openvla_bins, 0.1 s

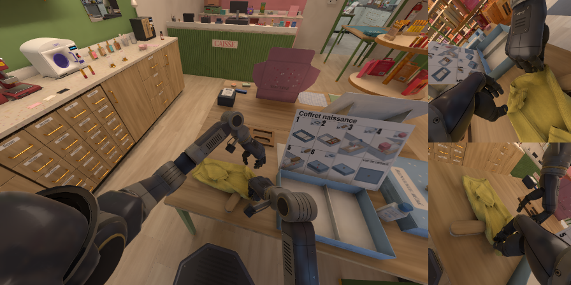R 153 214 571, 0 67 75, -25 -72 64, 0, tips 15 40 125, 22 50 126, 7 49 126, -12 47 122, -27 49 109. L 166 97 640, 0 67 74, -93 -27 25, 26, tips 15 -26 124, 21 -67 125, 4 -68 126, -12 -68 122, -28 -70 109. Base. Head 14 48. Camera 620, 0 -67 -74

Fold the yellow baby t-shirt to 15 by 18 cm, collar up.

128 129 128 132 128 129 0 128 128 128 128 128 128 128 128 128 128 128 128 128 128 128 127 133 126 128 121 120 70 128 128 128 128 128 128 128 128 128 128 128 128 128 128 128 128 128 128 128 128
